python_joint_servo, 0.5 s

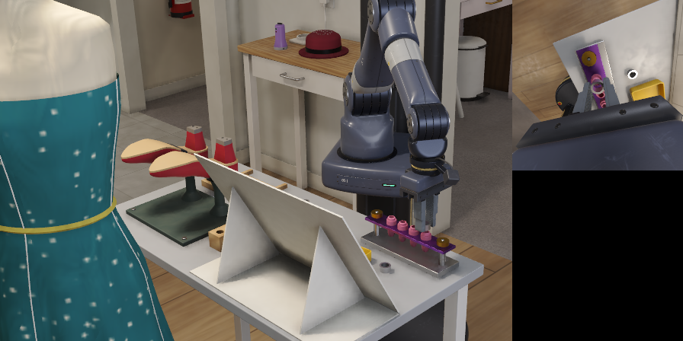R joints -26 47 66 0 67 146, 547 244 895, 0 0 -100, 87 -50 0, 23. Torso joints 455. Camera 2017 480 1663, -85 -35 -40, -36 93 -6
arm.servo_j([-0.462, 0.823, 1.154, 0.004, 1.163, 2.554])
arm.gripper.move(0.023)
torso.move(0.455)

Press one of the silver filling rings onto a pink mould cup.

arm.servo_j([-0.464, 0.844, 1.165, 0.004, 1.131, 2.555])
arm.gripper.move(0.000)
